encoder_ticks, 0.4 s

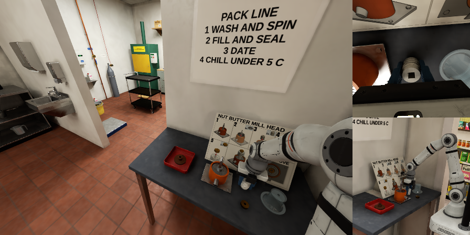R joints -6 14 125 0 41 6, 460 45 26, 0 0 -100, 0 -100 0, 36. Torso joints 433. Base. Camera 4 192 609, 76 40 -51, 47 -89 0
1975,2202,3474,2047,2514,2119,36,433,0,0,2048

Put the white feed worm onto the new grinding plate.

1971,2138,3440,2047,2613,2123,30,433,0,0,2048
